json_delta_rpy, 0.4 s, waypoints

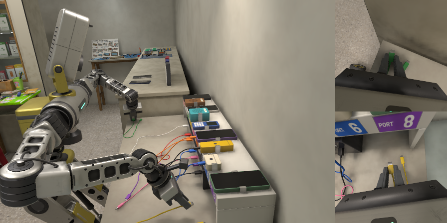R 473 -392 64, 54 7 -84, 13 -99 0, 15. L 278 438 17, -6 49 -87, 99 12 0, 15. Base. Camera 393 -988 610, 7 93 -37, 99 -10 -6

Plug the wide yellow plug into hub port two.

{"right": {"position": {"x": -67.5, "y": -6.5, "z": 141.1}, "rotation": {"roll": 0.3, "pitch": -3.2, "yaw": 4.7}, "grip": 0.00}, "left": {"position": {"x": 0.1, "y": -0.1, "z": 0.3}, "grip": 0.00}}
